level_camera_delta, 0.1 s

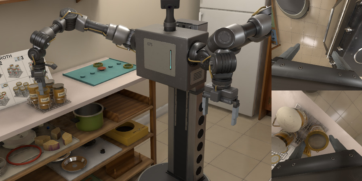R -539 683 1658, 0 100 0, 13 0 -99, 82. L 288 572 1070, 0 100 0, 70 0 -71, 110. Base. Camera 801, -1 39 92, 100 4 0

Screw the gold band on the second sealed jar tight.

R499500499500489500506 L499500500 B500500500
